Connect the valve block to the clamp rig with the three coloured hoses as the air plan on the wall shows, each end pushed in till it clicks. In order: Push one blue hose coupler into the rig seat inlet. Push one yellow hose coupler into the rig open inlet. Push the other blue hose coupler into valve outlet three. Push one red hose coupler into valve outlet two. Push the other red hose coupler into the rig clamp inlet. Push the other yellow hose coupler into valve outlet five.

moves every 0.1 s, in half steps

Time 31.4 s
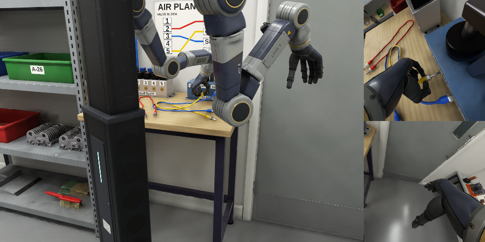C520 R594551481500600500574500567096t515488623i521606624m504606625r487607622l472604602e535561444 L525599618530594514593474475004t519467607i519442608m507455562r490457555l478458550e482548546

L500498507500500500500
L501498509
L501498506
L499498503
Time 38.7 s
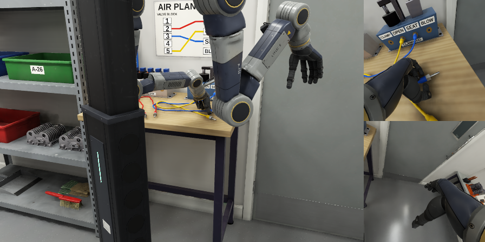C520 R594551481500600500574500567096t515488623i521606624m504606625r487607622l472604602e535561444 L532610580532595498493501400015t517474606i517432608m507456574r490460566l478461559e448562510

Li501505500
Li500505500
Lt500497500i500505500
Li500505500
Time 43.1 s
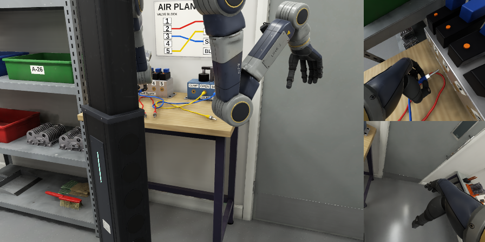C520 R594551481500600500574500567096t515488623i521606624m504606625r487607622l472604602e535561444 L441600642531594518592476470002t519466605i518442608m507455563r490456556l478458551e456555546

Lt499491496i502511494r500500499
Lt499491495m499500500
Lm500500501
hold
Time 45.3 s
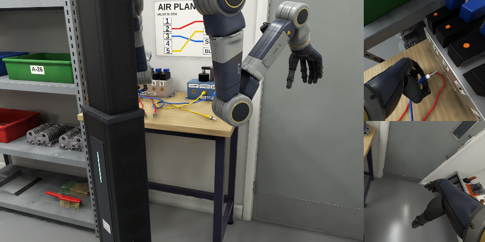C520 R594551481500600500574500567096t515488623i521606624m504606625r487607622l472604602e535561444 L441600642531594518592476470003t519466606i518441608m507454562r490456555l478457550e456555546

hold
hold
hold
hold
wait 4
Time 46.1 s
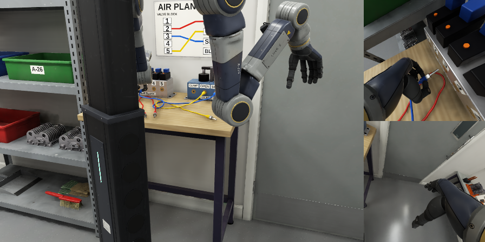C520 R594551481500600500574500567096t515488623i521606624m504606625r487607622l472604602e535561444 L441600642531594518592476470003t519466606i518441608m507454562r490456555l478457550e456555546

hold
hold
Lt499491496i502512493m500501501r500500501l500501501
hold
hold
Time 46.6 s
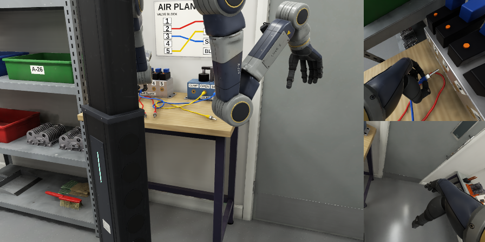C520 R594551481500600500574500567096t515488623i521606624m504606625r487607622l472604602e535561444 L441600642531594518592476470003t518467606i518441608m507455563r490457556l478458551e456555546

hold
hold
hold
hold
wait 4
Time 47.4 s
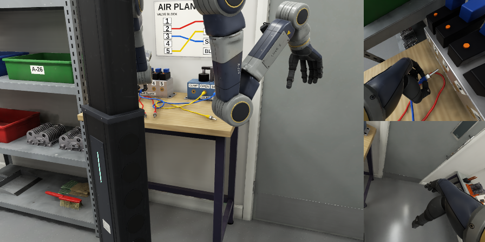C520 R594551481500600500574500567096t515488623i521606624m504606625r487607622l472604602e535561444 L441600642531594518592476470003t518467606i518441608m507455563r490457556l478458551e456555546

hold
hold
hold
hold
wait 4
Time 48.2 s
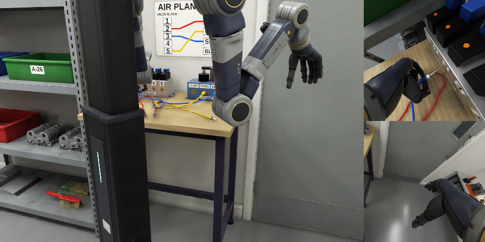C520 R594551481500600500574500567096t515488623i521606624m504606625r487607622l472604602e535561444 L441600642531594518592476470003t518467606i518441608m507455563r490457556l478458551e456555546

hold
hold
hold
hold
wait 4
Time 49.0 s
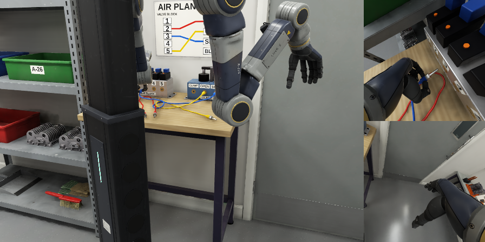C520 R594551481500600500574500567096t515488623i521606624m504606625r487607622l472604602e535561444 L441600642531594518592476470003t518467606i518441608m507455563r490457556l478458551e456555546

hold
hold
hold
hold
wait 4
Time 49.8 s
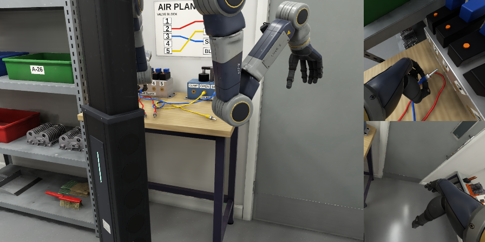C520 R594551481500600500574500567096t515488623i521606624m504606625r487607622l472604602e535561444 L441600642531594518592476470003t518467606i518441608m507455563r490457556l478458551e456555546

hold
hold
hold
hold
hold
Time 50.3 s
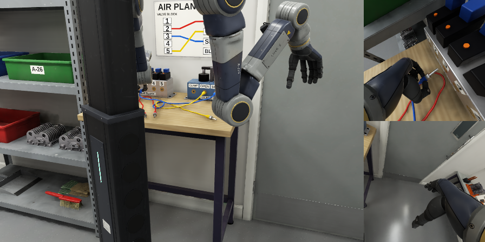C520 R594551481500600500574500567096t515488623i521606624m504606625r487607622l472604602e535561444 L441600642531594518592476470003t518467606i518441608m507455563r490457556l478458551e456555546

hold
hold
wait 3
L501498502498502501500
L503500505495506503500
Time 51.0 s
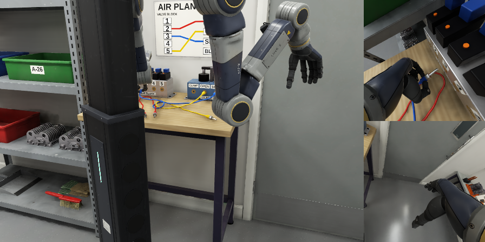C520 R594551481500600500574500567096t515488623i521606624m504606625r487607622l472604602e535561444 L441600642530594517592476469003t518467606i518441608m507455563r490457556l478458551e456555546

L504500507493508504500
L504502507492506502500
L504502507492506502500
L504502507492508502500
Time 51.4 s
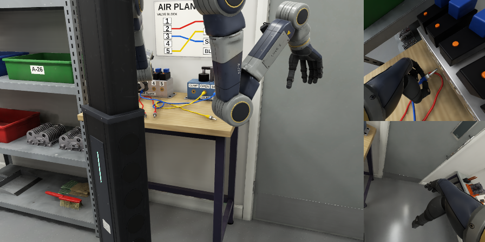C520 R594551481500600500574500567096t515488623i521606624m504606625r487607622l472604602e535561444 L442601644529595509591476466003t518467606i518441608m507455563r490457556l478458551e456552551

L504498507
L503498505498502501500
L504498507
L502498508
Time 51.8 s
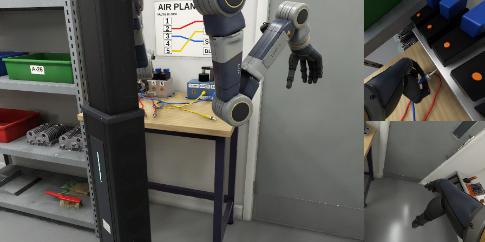C520 R594551481500600500574500567096t515488623i521606624m504606625r487607622l472604602e535561444 L443601645528596506590476464003t518467606i518441608m507455563r490457556l478458551e456551553

L502498508t500488494i503514491
L502498508t501486493i504516489
Lt501483491i504518487
Lt502481489i505520485
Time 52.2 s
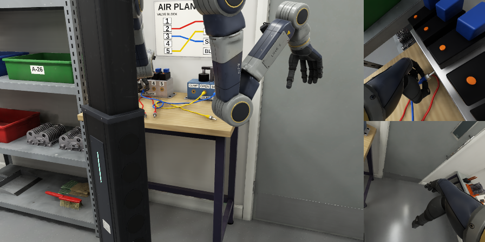C520 R594551481500600500574500567096t515488623i521606624m504606625r487607622l472604602e535561444 L443601647528596506590476464003t518466606i518442608m507455563r490457556l478458551e456549555

L501498497t502479488i505522484
hold
hold
hold
hold
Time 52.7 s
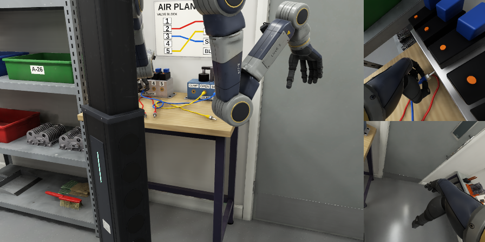C520 R594551481500600500574500567096t515488623i521606624m504606625r487607622l472604602e535561444 L443601647528596506590476464003t518466606i518442608m507455563r490457556l478458551e456550555

hold
L500498500t502478487i505523482
hold
L501496502
L502496503
L503496505
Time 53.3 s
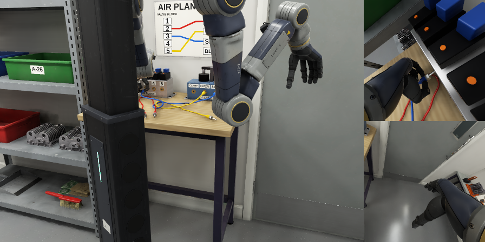C520 R594551481500600500574500567096t515488623i521606624m504606625r487607622l472604602e535561444 L443601647528596506590476465003t518466606i519442608m507455563r490457556l478458551e456549555

L502496508
L499498498500500500500
hold
hold
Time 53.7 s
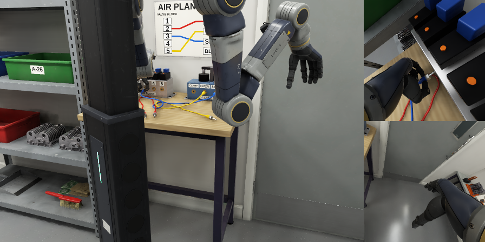C520 R594551481500600500574500567096t515488623i521606624m504606625r487607622l472604602e535561444 L443601647528596506590476465002t518466606i519442608m507455563r490457556l478458551e456549555

hold
hold
hold
L502498499
L500496500
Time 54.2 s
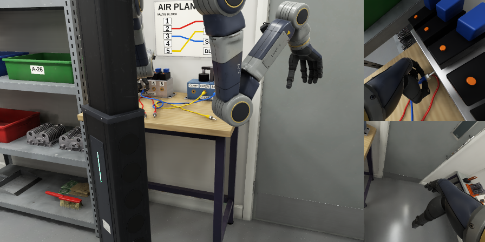C520 R594551481500600500574500567096t515488623i521606624m504606625r487607622l472604602e535561444 L443601647528596506590476465002t518466606i519442608m507455563r490457556l478458551e456549555

L499492503503502501500
L500492504
L501492506
L501492506
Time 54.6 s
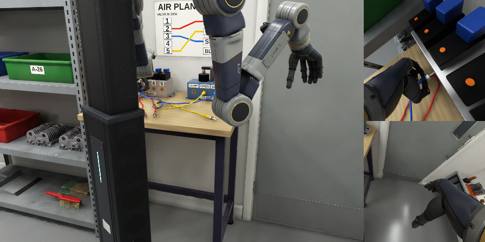C520 R594551481500600500574500567096t515488623i521606624m504606625r487607622l472604602e535561444 L443600647528596506590476464002t517466605i519442608m507455563r490457556l478458551e456549555

hold
L502496503500500500500
Lt503479488
Lt504478487i505522484
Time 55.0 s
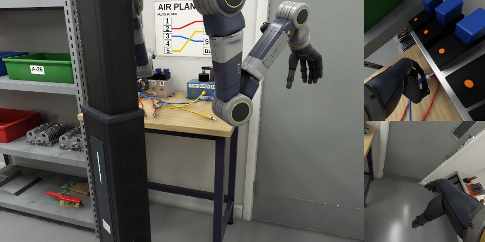C520 R594551481500600500574500567096t515488623i521606624m504606625r487607622l472604602e535561444 L443600648528596506590476465002t517466605i519442608m507455563r490457556l478458551e456549556

L502494508
L505494513
L506494518
L507498519
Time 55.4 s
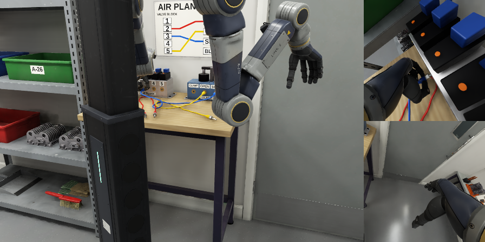C520 R594551481500600500574500567096t515488623i521606624m504606625r487607622l472604602e535561444 L443600650528596506590476465002t517466605i518442608m507455563r490457556l478458551e456548558

L508496521
L510496524
L512496528
L510496529
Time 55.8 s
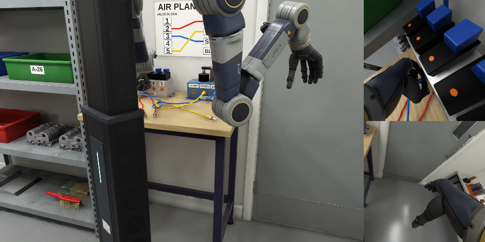C520 R594551481500600500574500567096t515488623i521606624m504606625r487607622l472604602e535561444 L444600653528596506590476465002t517465605i518442608m507455563r490457556l478458551e457545561

L510496524
L509496523
L509496523
hold
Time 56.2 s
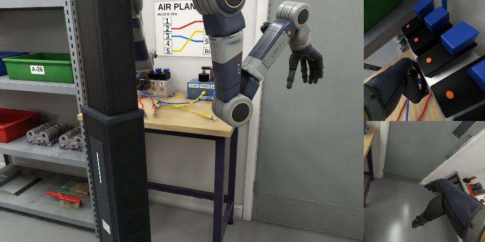C520 R594551480500600500574500567096t515488623i521606624m504606625r487607622l472604602e535561444 L445600653528596506591476465002t515465605i518441608m507455563r490457556l478458551e457544563

hold
L504496511
L502496503
L500496496
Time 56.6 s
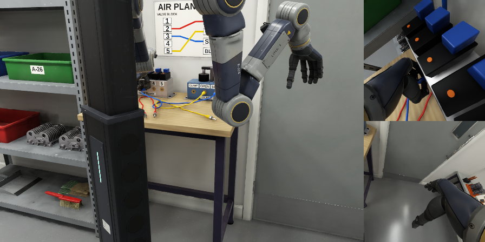C520 R594551481500600500574500567096t515488623i521606624m504606625r487607622l472604602e535561444 L445600653528596507590476465002t516465605i518441608m507455563r490457556l478458551e457545561

L497496488
L498496489
L499496491t503480488i505521485
L499496491
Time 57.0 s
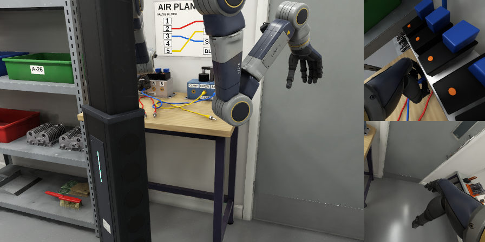C520 R594551482500600500574500567096t515488623i521606624m504606625r487607622l472604602e535561444 L445600652528596507590476464002t517466605i518441608m507455563r490457556l478458551e457546560

Lt503479487i505522484
Lt502483491i504518489
Lt500494497i501507497
L499498494t500501500i500499500
Lt500502500i500499500
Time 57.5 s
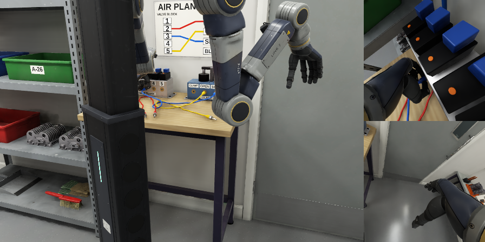C520 R594551481500600500574500567096t515488623i521606624m504606625r487607622l472604602e535561444 L445599652528596506590476464004t517467606i518439609m507455563r490457556l478458551e457546560

L497496495t500504501i500498499
L496480493t500504500i500497499
L496460489t499508501i499492499m500501505r500502503l501501504
L493454481502510499500t500504500i499493499m500502507r500501503l501501503
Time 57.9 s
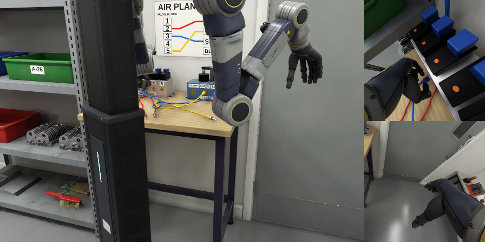C520 R594551481500600500574500567096t515488623i521606624m504606625r487607622l472604602e535561444 L444594651528596506590476463014t517473606i517433608m507456566r490458558l478459553e457547559

L490456471503520501500i499497500m500502507r500502506l501502505
L488462463504528502500m499500506r500501503l500500503
L489470458504536502500i500501500l500500503
L494478457503538501500m500499503r500500502l500500502
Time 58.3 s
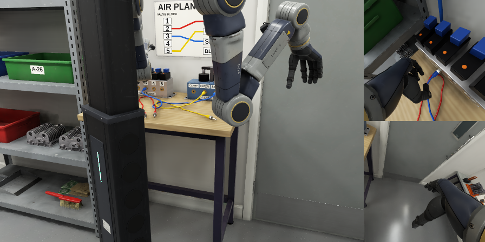C520 R594551481500600500574500567096t515488623i521606624m504606625r487607622l472604602e535561444 L441587643528596502579479442014t517474606i517432608m506457573r490459562l478460557e455552551

L498484457503538501500r500500503
L501488458504538502500r500500502l500500501
L502490460505538501500r500500502l501500501
L504490459504538500500
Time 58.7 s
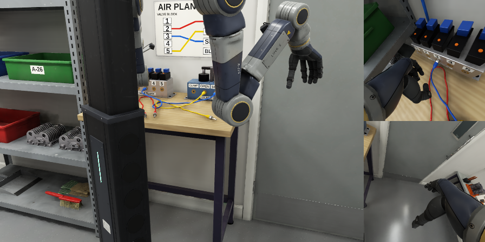C520 R594551481500600500574500567096t515488623i521606624m504606625r487607622l472604602e535561444 L442584634526596498559482421014t517474606i517432608m506456574r490459565l479460558e453557542

L504492456504536500500
L505494458503536498500r500501501l500501501
L505496460502538499500
L506496462504538500500
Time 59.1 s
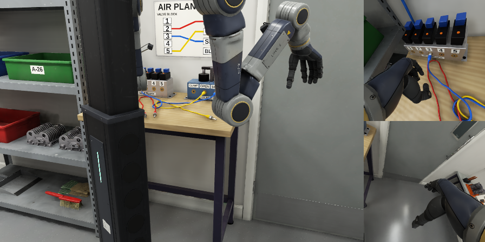C520 R594551481500600500574500567096t515488623i521606624m504606625r487607622l472604602e535561444 L443583625525597493534484407014t517474606i517432608m506456574r490460566l479461560e452559534

L506498462504538500500
L506498462503538498500
L504496463503538498500
L504496463503538498500
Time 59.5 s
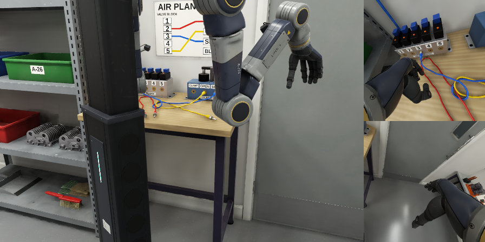C520 R594551481500600500574500567096t515488623i521606624m504606625r487607622l472604602e535561444 L444583617523597489505487401014t517474606i517432608m506456574r490460566l478461560e451561529

L506496462502536496500
L507496464502536496500
L507498464502538496500
L508498463502538496500
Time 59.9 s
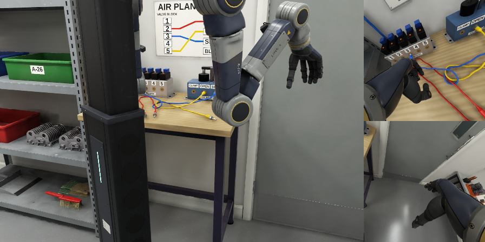C520 R594551481500600500574500567096t515488623i521606624m504606625r487607622l472604602e535561444 L446582608522596485477490403014t517474606i517432608m506456574r490460566l478461560e451561526

L507498464502538496500
L507498464502538496500
L506500462502536496500
L506502462502536496500
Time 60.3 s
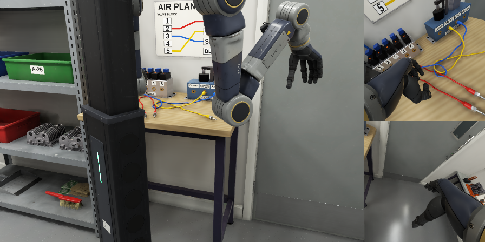C520 R594551481500600500574500567096t515488623i521606624m504606625r487607622l472604602e535561444 L448582600519596481450493414014t517474606i517432608m506456574r490460566l478461560e450561525

L506504462502538496500
L506508462500538496500
L508512463500538496500
L508514463500538496500
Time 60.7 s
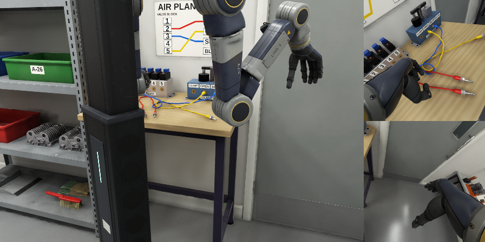C520 R594551481500600500574500567096t515488623i521606624m504606625r487607622l472604602e535561444 L449585592515596477427495432014t517474606i517432608m506456574r490460566l478461560e450562525

L507518461500538496500
L506522462500536496500
L507526464500536496500
L507530464500538496500
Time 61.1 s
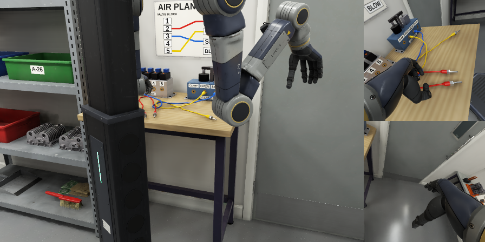C520 R594551481500600500574500567096t515488623i521606624m504606625r487607622l472604602e535561444 L451590584511596473410498456014t517474606i517432608m506456574r490460566l478461560e450562524

L507532464500538496500
L506532466498534497500e492502491
L506530471498528497500e487502489
L503518482499516498500e492500491
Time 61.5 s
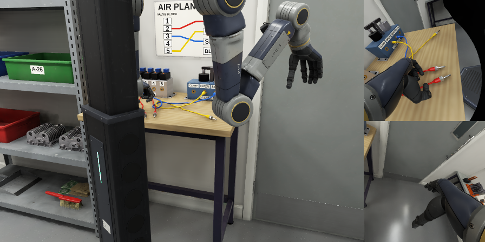C520 R594551481500600500574500567096t515488623i521606624m504606625r487607622l472604602e535561444 L452597578507595470402501478014t517474606i517432608m506456574r490460566l478461560e448562522

hold
hold
hold
L499504491500488500500t500501500i500499500
L499510482500478500500
